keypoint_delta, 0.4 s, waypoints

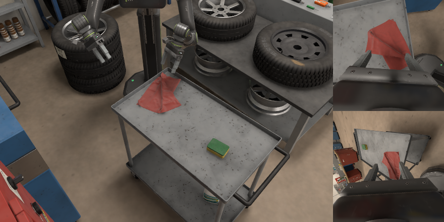R -340 931 1172, 52 74 -42, -63 67 39, 60. L -20 1041 1229, -36 87 -35, -53 11 84, 98. Camera 2001, -2 76 66, 100 3 0

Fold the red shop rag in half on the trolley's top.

R499500500501500500501500500 L492486480496498503503500497
